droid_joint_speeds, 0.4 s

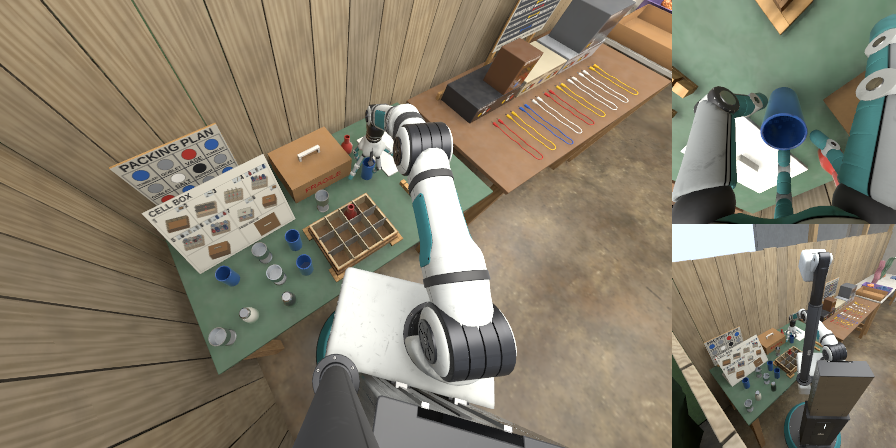R joints -19 75 53 0 52 -23, 718 233 90, 0 0 -100, 74 67 0, 71, tips 0 -44 147, 112 -36 129, 26 35 147, -26 35 147, -113 -36 129. Torso joints 861. Base. Camera 3 203 965, 41 10 -90, 24 -97 0

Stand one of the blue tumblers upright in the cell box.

[0.00, 0.00, 0.00, 0.00, 0.00, 0.00, 0.63, 0.000, 0.018, 0.000, 0.000, 0.000, 0.000, -0.012, -0.015, 0.000, 0.009, -0.013, 0.000, 0.000, 0.000, 0.000, 0.000, 0.000, 0.000, 0.000]
